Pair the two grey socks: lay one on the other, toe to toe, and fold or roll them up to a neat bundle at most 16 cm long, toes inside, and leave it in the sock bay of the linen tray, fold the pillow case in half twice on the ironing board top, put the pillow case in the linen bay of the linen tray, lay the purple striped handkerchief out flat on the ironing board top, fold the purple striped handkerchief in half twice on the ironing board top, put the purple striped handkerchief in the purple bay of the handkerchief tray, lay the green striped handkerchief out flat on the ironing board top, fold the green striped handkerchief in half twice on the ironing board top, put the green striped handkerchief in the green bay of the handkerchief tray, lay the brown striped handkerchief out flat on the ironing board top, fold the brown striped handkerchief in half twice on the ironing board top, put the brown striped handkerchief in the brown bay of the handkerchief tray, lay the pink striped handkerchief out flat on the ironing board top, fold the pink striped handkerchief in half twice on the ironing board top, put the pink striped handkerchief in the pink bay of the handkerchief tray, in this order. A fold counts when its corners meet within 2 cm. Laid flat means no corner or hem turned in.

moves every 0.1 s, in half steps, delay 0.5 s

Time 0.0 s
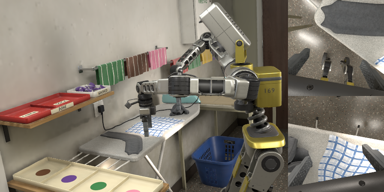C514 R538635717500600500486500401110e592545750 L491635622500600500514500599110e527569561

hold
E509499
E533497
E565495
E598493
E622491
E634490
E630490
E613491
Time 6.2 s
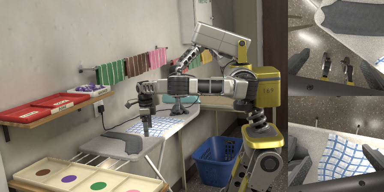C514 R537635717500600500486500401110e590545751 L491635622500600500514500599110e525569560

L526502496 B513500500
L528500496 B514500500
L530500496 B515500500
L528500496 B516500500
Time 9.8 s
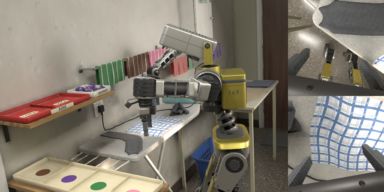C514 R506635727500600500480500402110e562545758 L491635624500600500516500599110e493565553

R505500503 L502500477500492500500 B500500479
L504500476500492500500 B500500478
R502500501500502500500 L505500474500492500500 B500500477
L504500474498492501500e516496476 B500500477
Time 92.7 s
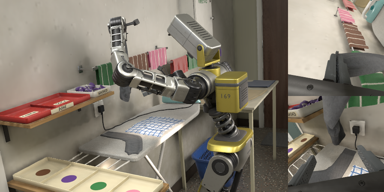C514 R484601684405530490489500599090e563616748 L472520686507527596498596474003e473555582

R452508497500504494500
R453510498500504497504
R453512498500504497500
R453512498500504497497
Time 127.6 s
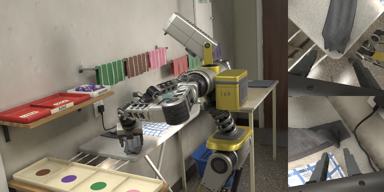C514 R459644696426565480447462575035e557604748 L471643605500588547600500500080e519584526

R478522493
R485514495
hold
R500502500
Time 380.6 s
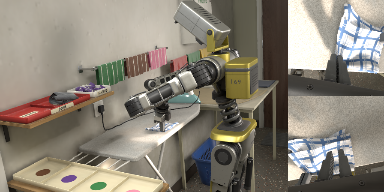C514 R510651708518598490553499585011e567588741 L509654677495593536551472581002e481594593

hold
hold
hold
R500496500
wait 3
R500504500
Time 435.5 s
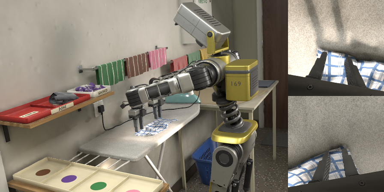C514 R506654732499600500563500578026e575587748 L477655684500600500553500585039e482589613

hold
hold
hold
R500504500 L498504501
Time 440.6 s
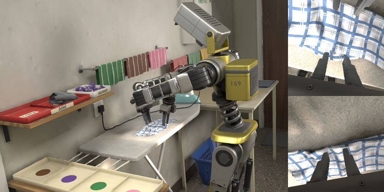C514 R492653706518598489548501588030e552588726 L514653694479597512548500588031e489593626

R500510500 L500510500
R499508498 L498508501
R499508498 L500506503
R502510499 L498508501500500500497
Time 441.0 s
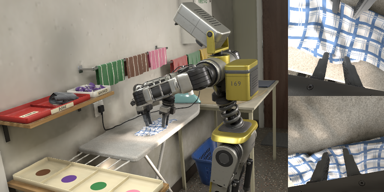C514 R492655706518598490548500588030e551589725 L514655694479597512548500588031e489593626

R500500500 L500500500
hold
hold
hold
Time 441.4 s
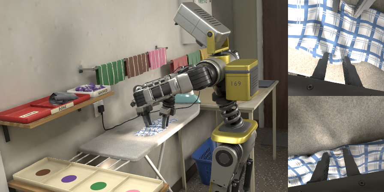C514 R492657706518598490548500588030e551589725 L514657695479597512548500588031e490594626

hold
hold
L498500501500500500505
R502504499 L498502501
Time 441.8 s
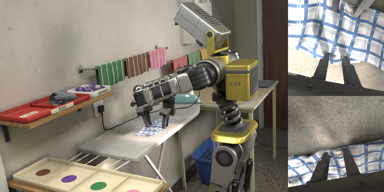C514 R492657706518598490548500588030e551589725 L514657695479597511548500588028e490594626

L498504501500500500497
L498506501
R500506500500500500492 L498506501500500500492
R500506500
hold
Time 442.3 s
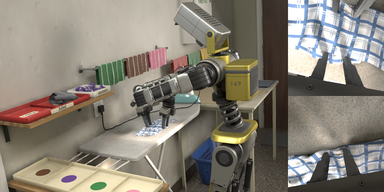C514 R492657706518598490548500588030e551589725 L513657695479597511548500588033e490594626

hold
R501506502499500498494 L499506498500500500494
hold
R503506500500500500500
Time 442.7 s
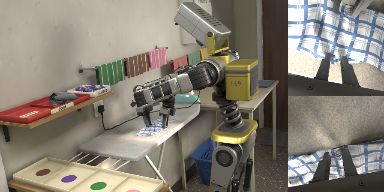C514 R492657706518598490548500588022e551589725 L513657695479597512548500588023e490594626

hold
R500506500500500500494 L500506500498500501494
hold
hold
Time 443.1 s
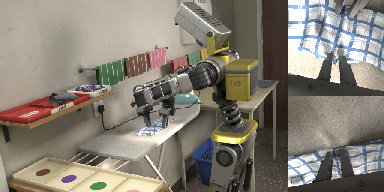C514 R492657706518598490548500588017e551589725 L513657695479597512548500588017e490594626

hold
R501506502499500498496 L500506500499500498496
hold
R501506502502500499500 L500506500500500500503
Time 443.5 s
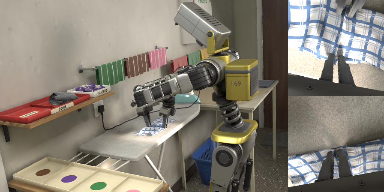C514 R492657706517598490548500588011e551589725 L513657695478597512548500588011e490594627

hold
L499506498500500500495
hold
hold
hold
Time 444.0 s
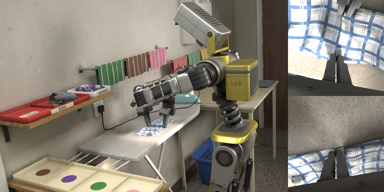C514 R492657706518598490548501588006e551589725 L513657695479597511548500588005e490594627

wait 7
L499508498
hold
L499506498
hold
hold
hold
hold
hold
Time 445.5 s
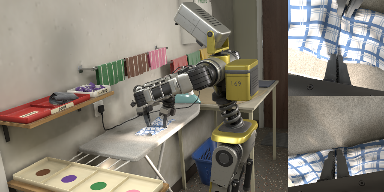C514 R492657705518598490548500588006e551589725 L513657695478597512548500588002e490594626

L499508498
hold
L499506498
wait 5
L499508498
hold
L499506498
hold
R501508502
hold
R501506502
L499508498
hold
L499506498
hold
hold
hold
hold
L499508498
hold
L499506498
hold
hold
hold
hold
L499508498
hold
L499506498
hold
hold
hold
R502498503 L500500500499500498500
R505490503 L504492502
R505480503500502500495 L505482503
R507472505 L505472503500502500500
R507470505 L505468503
R505470506499500498500 L507470502500502500500
R505476506 L507478502
R504484502 L502486503
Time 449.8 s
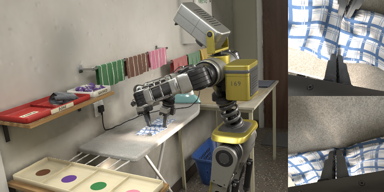C514 R492654706518598490548500588002e552589727 L514655695479597511548500588002e490593627

L501492502
R500498500
hold
hold
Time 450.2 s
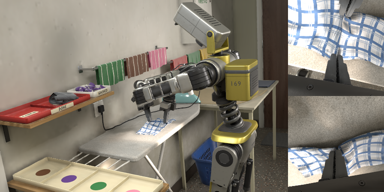C514 R494648707518598490548500587002e553586729 L515649696479597512549500587002e489590628

R503490508502502499500 L505490503502502499500
R508478514 L511480507503502498500
R515468516504502499500 L514470512503502498500
R522464518506502498500 L520464515503502498500
R522462521505502496500 L521460519505502496500
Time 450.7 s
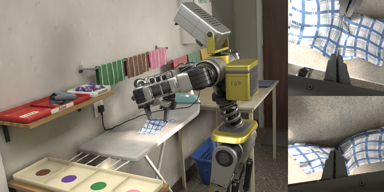C514 R494647707518598490548500587002e554586730 L515647696479597512549500587002e489590628

R523462523505502496500 L520460522506502498500e505478516
R526464523505502496500 L523462523506502498500
R527464524505502496500 L525464521505500496500
R527466524505504496500 L524464524505502496500
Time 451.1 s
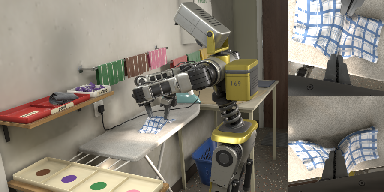C514 R497642710519598492550498587002e556582734 L518642698481597514550498586002e490588630

R527464524506504495500 L525464528508502497500
R528466529509502495500e518472519 L527468527509502495500
R528470532509502495500e518464519 L526468526509502495500
R529472533509502493500e518462516 L525468528511502494500e511486517
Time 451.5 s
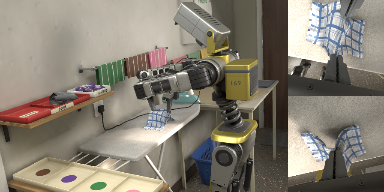C514 R502633715521598495551493586002e560578739 L523634703483597518551493586002e492584634

R531474532509502493500e518462513 L525470531511502494500
R524482524506500495500 L520476525508502494500e511490514
R518490519505500496500e511478507 L514488517505500496500
R507494509 L507494509
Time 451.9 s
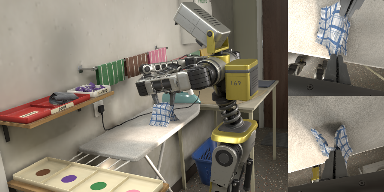C514 R508626721524597500553487584002e564572743 L529626708486596523552487584002e494582638

hold
hold
hold
hold
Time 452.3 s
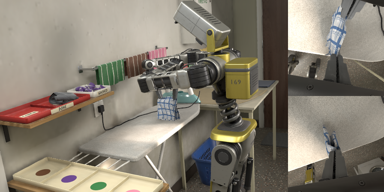C514 R514622727528596505553480583002e568566746 L534620714491595529552480583002e496580641

hold
hold
R501500502
hold
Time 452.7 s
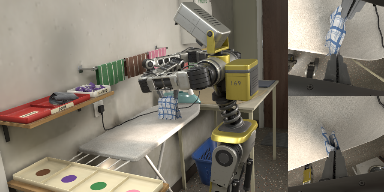C514 R515620728528596506553479583002e568565746 L534620715491595530552479583002e497579642

hold
hold
hold
hold
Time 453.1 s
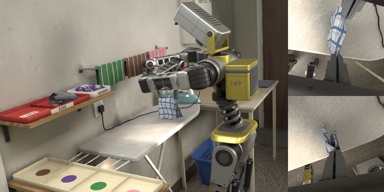C514 R515620728528596506553479583002e568565746 L534620715491595530552479583002e497579642

hold
hold
hold
hold
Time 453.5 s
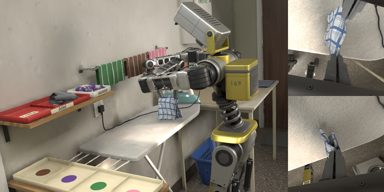C514 R515620728528596506553479583002e568565746 L534620715491595530552479583002e497579642

hold
hold
hold
hold
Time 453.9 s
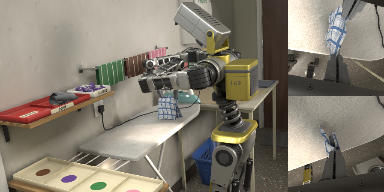C514 R515620728528596506553479583002e568565746 L534620715491595530552479583002e497579642

hold
hold
hold
hold
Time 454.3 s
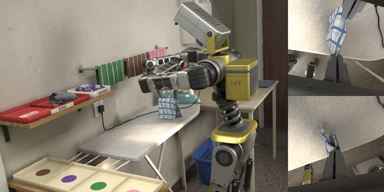C514 R515620728528596506553479583002e568565746 L534620715491595530552479583002e497579642

hold
hold
hold
hold
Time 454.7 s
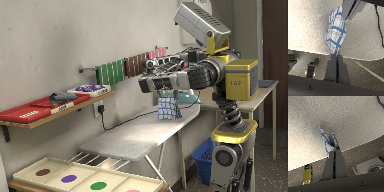C514 R515620728528596506553479583002e568565746 L534620715491595530552479583002e497579642

R500492500 L500492500
R503482500e503480500 L503484500
R504472499e504468499 L506478498
R503470498 L505474496
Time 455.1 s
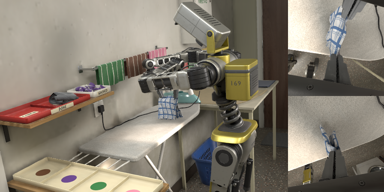C514 R515620728528596506553479583002e568565746 L534620715491595530552479583002e497579642

R503474498e502478499 L503476498
R503482498 L502484499
R502492499 L502494499
hold
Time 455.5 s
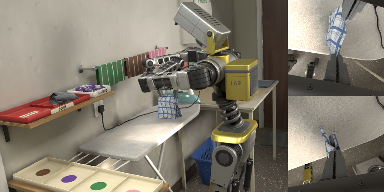C514 R515618728528596506553479583002e569561746 L534617715491595530552479583002e497578642

hold
R500500500
hold
hold
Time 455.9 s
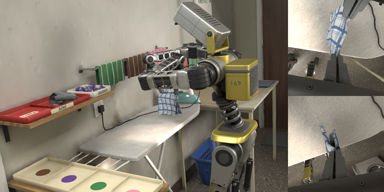C514 R516613728528596506553479583002e569558746 L535613714490595530552479583002e497576642

hold
hold
hold
hold
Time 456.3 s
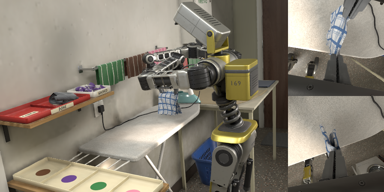C514 R516613728528596506553479583002e569558746 L535613714491595530552479583002e497576642

hold
hold
R500510500 L503508500
R500520503 L504518502
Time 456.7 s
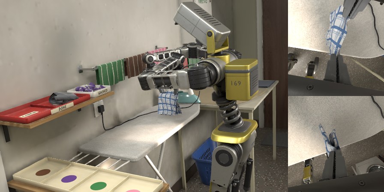C514 R516613728528596506553479583002e569558746 L535613714491595530552479583002e497576642

R498530501 L502530503500502500500
R496536498e496510498 L498538501
R491538492501500502500 L493540495
R484532487 L488536489
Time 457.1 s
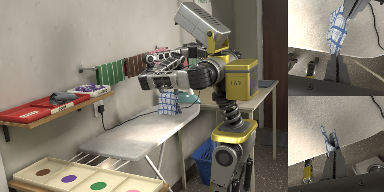C514 R516614728528596506553479583002e569559746 L535614714491595530552479583002e497576642

R481522479 L481522479
R476512470 L474510470
R474508467 L473506466
R472508468 L474506467
